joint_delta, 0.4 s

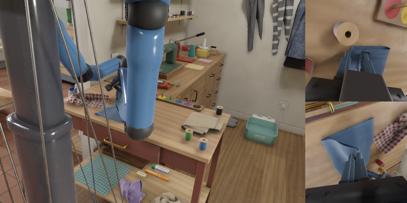R joints -41 -2 121 6 -91 46, 383 81 941, 28 39 -88, 0 91 41, 4. L joints 1 27 67 22 -86 0, 631 144 853, 14 -37 -92, -1 -93 37, 26. Torso joints 714. Base. Camera -492 -530 1419, 82 40 -42, 46 -88 7

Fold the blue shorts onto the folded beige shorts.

R498502496499499502496 L500476621452434526500 B500500500
